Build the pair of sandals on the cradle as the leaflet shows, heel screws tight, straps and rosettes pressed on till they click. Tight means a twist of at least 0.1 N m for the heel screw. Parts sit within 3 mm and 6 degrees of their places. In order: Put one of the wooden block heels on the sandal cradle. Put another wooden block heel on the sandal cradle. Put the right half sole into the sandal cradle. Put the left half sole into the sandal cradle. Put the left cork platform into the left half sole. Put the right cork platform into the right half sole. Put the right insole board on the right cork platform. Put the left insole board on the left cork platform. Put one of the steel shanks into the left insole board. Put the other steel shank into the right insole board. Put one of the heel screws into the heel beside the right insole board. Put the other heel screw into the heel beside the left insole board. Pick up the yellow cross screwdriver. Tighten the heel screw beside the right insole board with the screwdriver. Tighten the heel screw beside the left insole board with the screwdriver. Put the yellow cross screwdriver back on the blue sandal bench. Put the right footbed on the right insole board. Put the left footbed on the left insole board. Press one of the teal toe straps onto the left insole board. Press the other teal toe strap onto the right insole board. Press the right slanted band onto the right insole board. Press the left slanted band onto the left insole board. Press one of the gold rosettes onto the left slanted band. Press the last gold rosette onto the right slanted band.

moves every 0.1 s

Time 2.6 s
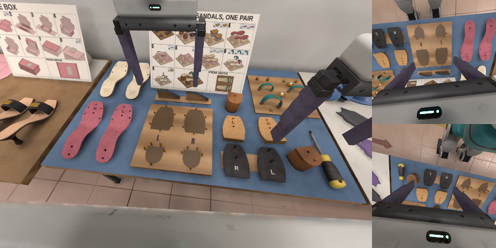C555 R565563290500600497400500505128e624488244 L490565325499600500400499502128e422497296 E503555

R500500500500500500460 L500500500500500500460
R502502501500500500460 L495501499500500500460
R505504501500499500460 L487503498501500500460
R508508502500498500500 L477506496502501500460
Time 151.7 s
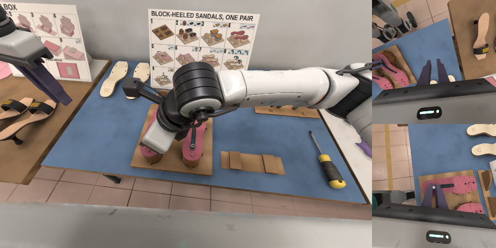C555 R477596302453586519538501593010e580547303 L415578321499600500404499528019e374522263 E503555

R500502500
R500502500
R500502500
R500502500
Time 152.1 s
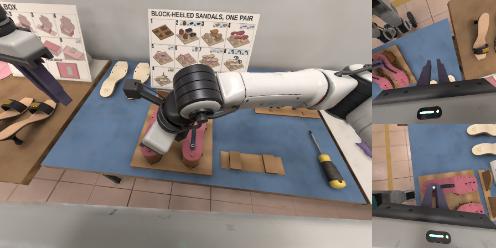C555 R477597302452586519538501593010e580547303 L415578321499600500404499528019e374522263 E503555

R500503499
R500500500
hold
hold
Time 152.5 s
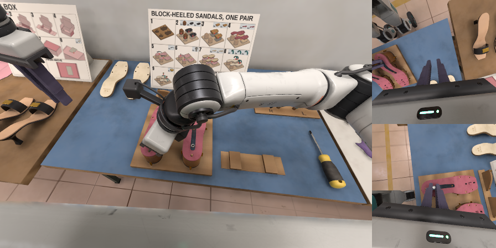C555 R477597302453586519538501593010e580547303 L415578321499600500404499528019e374522263 E503555

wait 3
R500500499500500500515
R500500499500500500507
hold
hold
R500500500500500500497
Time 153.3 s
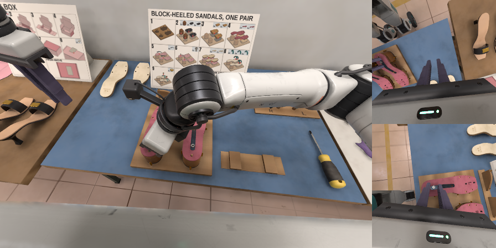C555 R477597302453586519538501593021e580547303 L415578321499600500404499528019e374522263 E503555

R500500500500500500496
hold
hold
hold
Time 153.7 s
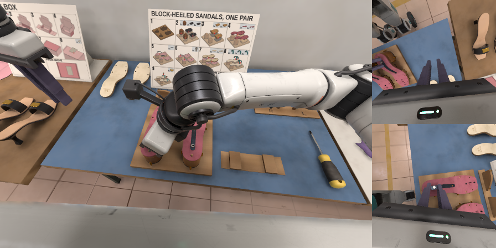C555 R477597302453586519538501593017e580547303 L415578321499600500404499528019e374522263 E503555

hold
hold
hold
R500494500
R500490500
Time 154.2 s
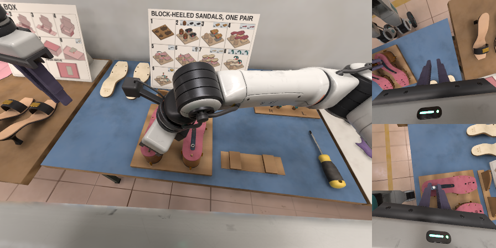C555 R477595302452586519538500593017e580547303 L415578321499600500404499528019e374522263 E503555

R500492500
hold
hold
hold
Re498509499
